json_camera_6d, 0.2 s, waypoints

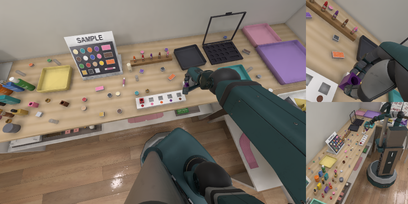R 169 -84 526, -1 36 93, -3 -93 36, 20, tips 16 29 124, 21 63 125, 4 63 125. Base. Head 52 69. Camera 606, 0 -36 -93
{"arm": {"position": [0.169, -0.084, 0.526], "rotation": [-1.000, 0.023, -0.020, -0.029, -0.932, 0.363], "gripper": 0.020, "thumb": [0.016, 0.029, 0.124], "index": [0.021, 0.063, 0.125], "middle": [0.004, 0.063, 0.125]}, "base": [0.000, 0.000, 0.000], "head": [0.900, 1.200]}

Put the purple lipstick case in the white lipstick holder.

{"arm": {"position": [0.169, -0.084, 0.525], "rotation": [-0.999, 0.026, -0.019, -0.031, -0.931, 0.363], "gripper": 0.005, "thumb": [0.016, 0.045, 0.120], "index": [0.021, 0.053, 0.122], "middle": [0.004, 0.059, 0.123]}, "base": [0.000, 0.000, 0.156], "head": [0.900, 1.200]}
